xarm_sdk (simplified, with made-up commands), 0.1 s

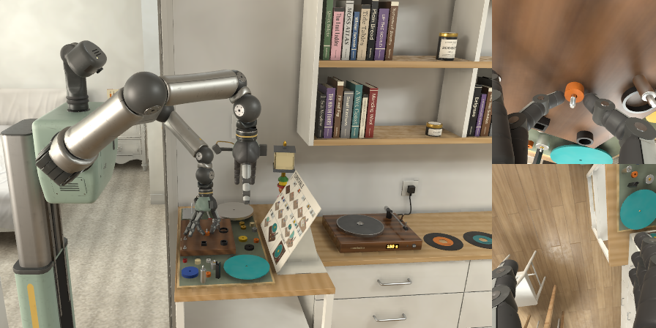R 571 -198 453, 0 0 -100, 0 100 0, 126, tips 0 -75 145, 23 74 147, 0 74 147, -23 74 147. L 437 318 60, 5 -24 -97, 89 45 -7, 20, tips 0 20 144, 23 -87 141, 0 -18 147, -23 -86 141. Base. Camera 519 -1475 954, 4 95 -32, 100 -3 2
right.set_servo_cartesian([570.8, -198.5, 452.8, -179.9, -0.1, 180.0])
right.set_gripper_position(850)
right.move_thumb(0.0, -75.3, 145.1)
right.move_index(23.0, 73.6, 146.7)
right.move_middle(0.0, 73.6, 146.7)
right.move_ring(-23.0, 73.6, 146.7)
left.set_servo_cartesian([437.4, 318.2, 60.4, -175.8, 13.6, 118.1])
left.set_gripper_position(132)
left.move_thumb(0.0, 19.6, 144.0)
left.move_index(23.0, -87.3, 141.1)
left.move_middle(0.0, -17.7, 146.8)
left.move_ring(-23.0, -86.1, 141.1)
base.move(0.0, 0.0, 0.0)

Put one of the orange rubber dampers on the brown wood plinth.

right.set_servo_cartesian([570.9, -198.4, 452.6, -179.9, -0.2, 180.0])
left.set_servo_cartesian([437.4, 318.2, 60.2, -175.8, 13.6, 118.1])
left.set_gripper_position(199)
left.move_thumb(0.0, 25.1, 144.1)
left.move_index(23.0, -89.1, 140.6)
left.move_middle(0.0, -22.1, 146.9)
left.move_ring(-23.0, -85.3, 141.6)
base.move(-0.1, 0.0, 0.0)
